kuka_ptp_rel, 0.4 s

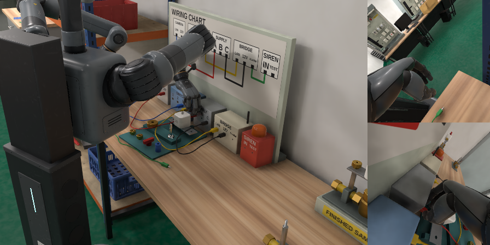R joints 102 27 -116 63 -70 96 -18, 551 -99 79, 4 -2 -100, -43 -90 0, 16, tips 16 29 123, 25 63 124, 6 62 124, -13 41 58. L joints 114 81 -120 116 -71 103 0, 372 276 178, 0 0 -100, 71 -70 0, 22, tips 17 -27 124, 25 -66 125, 6 -66 125, -13 -40 67. Torso joints 593. Base. Camera -674 -862 747, 75 49 -45, 56 -83 2

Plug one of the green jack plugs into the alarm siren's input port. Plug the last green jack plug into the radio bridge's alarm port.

R: PTP_REL {A1 5.18, A2 6.47, A3 2.52, A4 9.31, A5 3.40, A6 4.21, A7 5.86}
R: GRIP(22.6)
R: SET_thumb({thumb_x 0.7, thumb_y 1.3, thumb_z 0.6})
R: SET_ring({ring_x 0.1, ring_y -0.9, ring_z 4.6})
L: GRIP(21.9)
SET_base({forward -0.3, left 0.0, turn_left 0.01})
